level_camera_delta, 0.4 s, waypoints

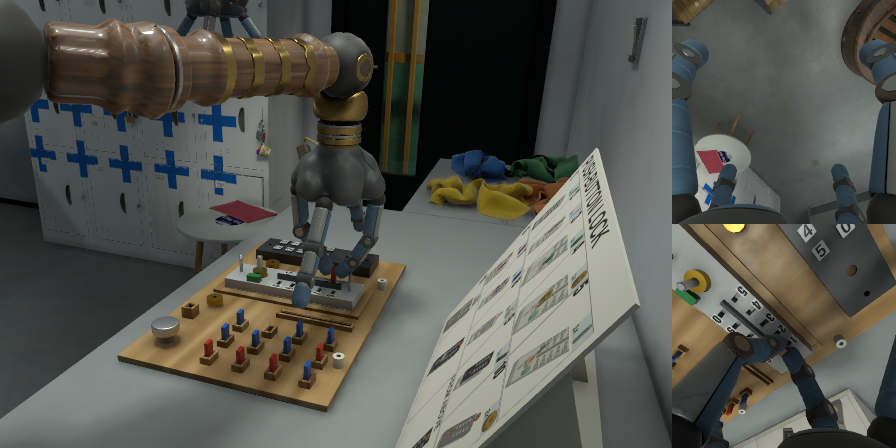R 8 343 761, 0 100 0, 96 0 -29, 2, tips 0 -10 179, 142 0 161, 0 11 179, -144 0 160. L -260 118 1331, 0 100 0, -7 0 -100, 195, tips 0 110 179, 110 0 179, 0 -110 179, -110 0 179. Camera 402, 1 34 94, 100 -3 0

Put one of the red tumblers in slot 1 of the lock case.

R502496500500502499498t500503498i494500505m500497498r508500506 L500500500500500500500
